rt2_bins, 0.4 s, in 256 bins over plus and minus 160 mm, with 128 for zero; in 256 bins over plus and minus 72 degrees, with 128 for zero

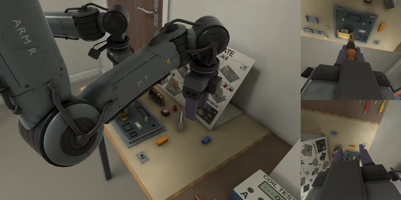R 399 -270 233, 0 0 -100, -94 -33 0, 52. L 310 4 205, -1 1 -100, -2 -100 -1, 28. Base. Camera 47 -577 630, 43 65 -63, 84 -55 0

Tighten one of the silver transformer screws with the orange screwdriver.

0 128 128 128 128 128 128 115 125 130 130 126 124 128 255 128 128 128
